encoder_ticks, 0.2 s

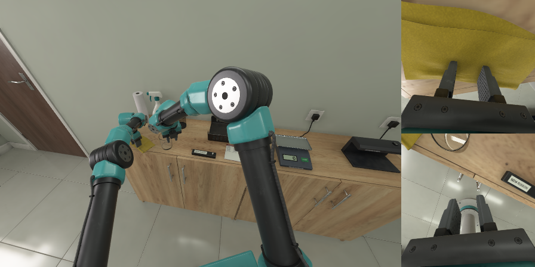R joints -26 42 99 -35 40 40, 663 -12 180, 23 4 -97, 19 -98 0, 30. L joints -3 77 34 -21 72 -39, 855 222 14, -1 -1 -100, -77 -64 1, 37. Camera 52 -20 711, 74 -18 -65, -24 -97 0
1749,2530,3173,1651,2500,2508,30,2008,2919,2438,1813,2866,1599,37

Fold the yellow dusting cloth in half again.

1749,2530,3172,1651,2501,2508,30,2010,2924,2437,1813,2863,1598,38
